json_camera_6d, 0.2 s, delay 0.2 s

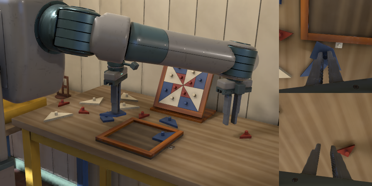R 348 108 1404, -4 95 31, 92 -8 38, 26. L -97 65 1490, -3 95 31, -35 28 -89, 11. Base. Camera 1423, 3 -95 -31
{"right": {"position": [0.348, 0.108, 1.404], "rotation": [-0.391, -0.302, 0.870, 0.919, -0.084, 0.384], "gripper": 0.026}, "left": {"position": [-0.097, 0.065, 1.490], "rotation": [0.936, 0.137, -0.323, -0.350, 0.284, -0.893], "gripper": 0.011}, "base": [0.000, 0.000, 0.000]}

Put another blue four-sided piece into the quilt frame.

{"right": {"position": [0.413, 0.124, 1.421], "rotation": [-0.434, -0.294, 0.851, 0.900, -0.111, 0.421], "gripper": 0.026}, "left": {"position": [-0.077, 0.099, 1.393], "rotation": [0.999, 0.041, -0.024, -0.035, 0.310, -0.950], "gripper": 0.000}, "base": [0.000, 0.000, 0.000]}
